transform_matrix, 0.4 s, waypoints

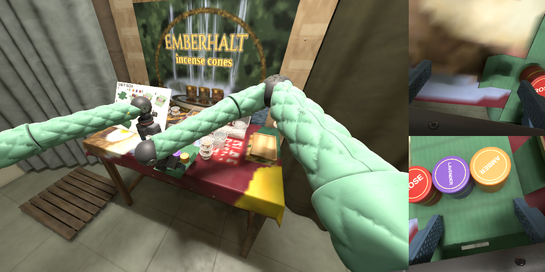R 645 6 17, 46 -35 -81, -60 -80 0, 90. L 780 100 49, -5 -7 -100, -60 -80 9, 110. Camera 147 -19 511, 80 -19 -57, -23 -97 0
right matrix: 0.648 -0.604 0.465 0.645 -0.490 -0.797 -0.352 0.006 0.583 0.000 -0.812 0.017; gripper: 0.090
left matrix: 0.801 -0.597 -0.052 0.780 -0.599 -0.798 -0.068 0.100 -0.001 0.085 -0.996 0.049; gripper: 0.110

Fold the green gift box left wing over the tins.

right matrix: 0.653 -0.602 0.459 0.645 -0.491 -0.798 -0.350 0.005 0.577 0.003 -0.817 0.010
left matrix: 0.800 -0.599 -0.032 0.778 -0.600 -0.799 -0.049 0.095 0.004 0.058 -0.998 0.028
